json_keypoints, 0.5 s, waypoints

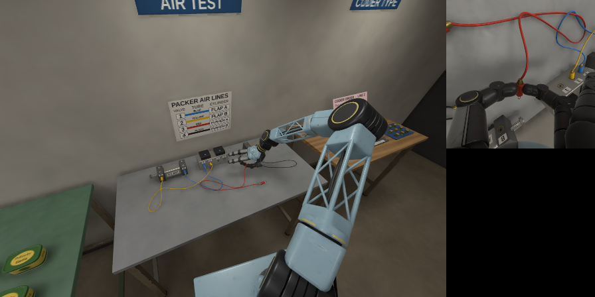R 753 -169 77, 19 40 -89, 26 86 44, 6, tips 0 -17 157, 30 123 158, 0 12 160, -30 126 156. Base. Camera 21 181 915, 73 -19 -65, -26 -97 0
{"arm": {"points": [730.0, -216.7, 184.8, 750.0, -179.8, 71.6, 756.7, -157.3, 83.2], "thumb": [0.0, -17.1, 157.2], "index": [30.3, 123.2, 158.3], "middle": [0.0, 12.4, 159.6], "ring": [-30.3, 125.6, 155.7]}, "base": [0.0, 0.0, 0.000]}

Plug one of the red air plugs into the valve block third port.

{"arm": {"points": [801.7, -97.0, 151.1, 813.0, -34.8, 48.6, 811.2, -18.6, 60.2], "thumb": [0.0, -4.3, 149.6], "index": [30.3, 123.5, 158.5], "middle": [0.0, -9.0, 145.9], "ring": [-30.3, 125.7, 155.6]}}
